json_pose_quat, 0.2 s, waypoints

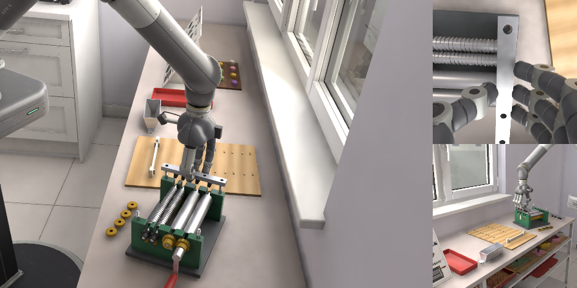R 552 249 162, 0 0 -100, -16 99 0, 15, tips 0 -20 175, 30 18 178, 0 18 178, -30 18 178. Base. Camera 961 -597 858, -32 78 -54, 89 44 10
{"arm": {"position": [0.552, 0.249, 0.162], "rotation": [0.000, -0.083, 0.997, 0.000], "gripper": 0.015, "thumb": [0.000, -0.020, 0.175], "index": [0.030, 0.018, 0.178], "middle": [0.000, 0.018, 0.178], "ring": [-0.030, 0.018, 0.178]}, "base": [0.000, 0.000, 0.000]}

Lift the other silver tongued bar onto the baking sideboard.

{"arm": {"position": [0.552, 0.249, 0.166], "gripper": 0.000, "thumb": [0.000, -0.008, 0.170], "index": [0.030, 0.009, 0.175], "middle": [0.000, 0.010, 0.175], "ring": [-0.030, 0.011, 0.175]}}
